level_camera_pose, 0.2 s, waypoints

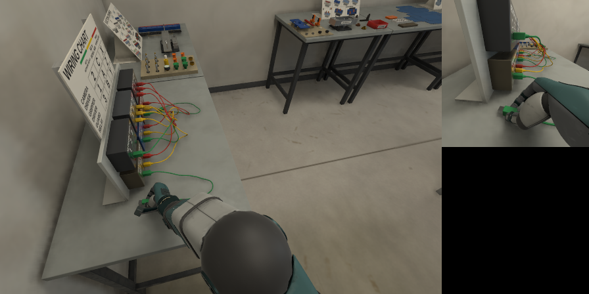R -260 682 341, -65 76 0, 0 0 100, 1, tips 15 36 124, 16 60 125, 6 44 64. Base. Head 53 49. Camera 698, 0 75 66, 100 0 0
R435671335435576500500500600001t500500500i500500500m500500500 B500500500 E500500

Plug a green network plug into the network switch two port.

R436669335435576500502501600000t505536480i508463479
